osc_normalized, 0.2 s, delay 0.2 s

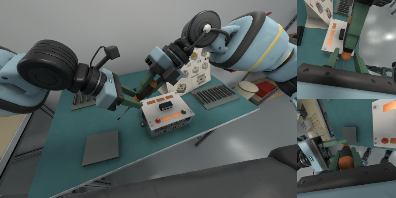R 420 -34 261, -13 68 -72, 14 -71 -69, 29. L 413 -4 235, 14 -69 -71, -98 -20 1, 42. Base. Head -9 47. Camera 186 -12 477, 67 -10 -73, -15 -99 0

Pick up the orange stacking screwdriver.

[0.000, 0.000, 0.000, 0.000, 0.000, 0.000, 1.00, -0.003, 0.016, 0.020, 0.000, 0.000, 0.000, 0.05, 0.000, 0.000, 0.000, 0.000, 0.000]
